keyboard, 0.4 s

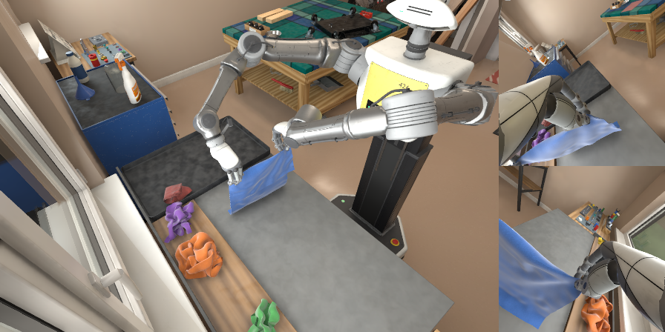R -108 787 706, 1 100 0, 59 0 -81, 0, tips 18 44 133, 25 59 135, 6 58 134, -11 54 131. L 88 770 848, -2 100 2, 60 3 -80, 0, tips 17 -41 135, 24 -54 136, 6 -53 136, -11 -52 131. Base. Camera 1061, -5 72 70, 100 7 0

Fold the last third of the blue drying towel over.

R> d18 f16 s24 L> d18 f16 s24 l1
